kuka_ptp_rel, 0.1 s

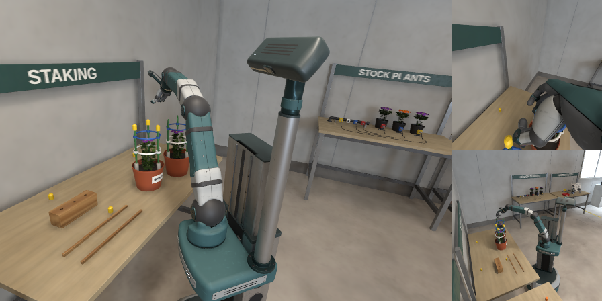R joints 89 23 62 47 54, 113 -682 1172, 49 -35 -80, -62 -78 -5, 19, tips 17 23 106, 17 71 107, 6 43 74. Torso joints 480. Base. Camera 334 635 1461, -41 -83 -38, -91 41 9

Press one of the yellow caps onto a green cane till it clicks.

PTP_REL {A1 -1.93, A2 0.06, A3 -0.18, A4 0.18, A5 -0.25}
GRIP(18.3)
